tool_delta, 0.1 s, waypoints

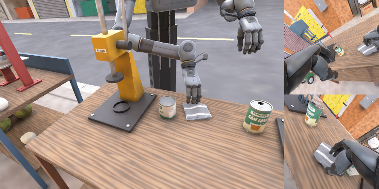R 197 447 619, 1 100 -1, -1 -1 -100, 48, tips 17 15 124, 26 79 125, 6 79 125, -16 80 121. L 428 269 703, -1 99 -13, 3 13 99, 40, tips 17 -18 124, 26 -75 125, 6 -75 125, -15 -75 121. Camera 502, -6 55 83, 100 10 0

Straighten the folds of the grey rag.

R500499500499500501501t499498500i500500500m500501500r500500500 L500499500500500500499t500500500i500500500m500499500r499499500
